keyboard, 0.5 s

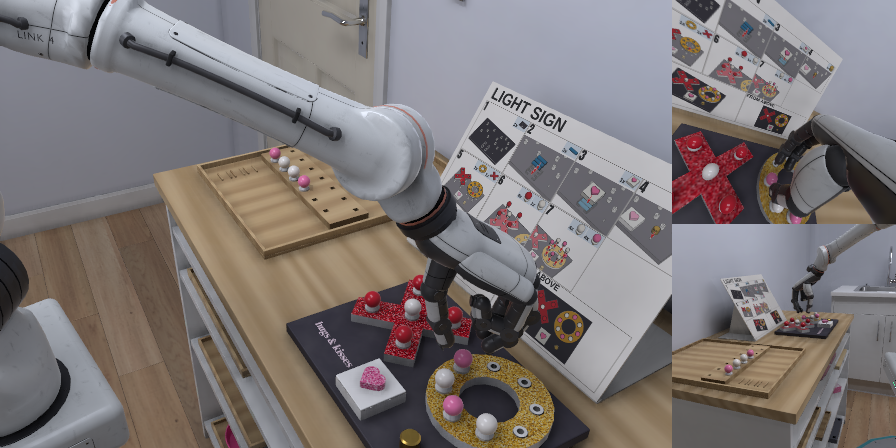R 164 547 594, -5 100 -3, 99 5 10, 31, tips 21 40 177, 33 92 178, 9 92 178, -14 57 91, -30 55 81. Base. Camera 639, 0 54 84, 100 0 0

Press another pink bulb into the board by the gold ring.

> a16 r11 w35 ring 0 0 1 little 0 1 2
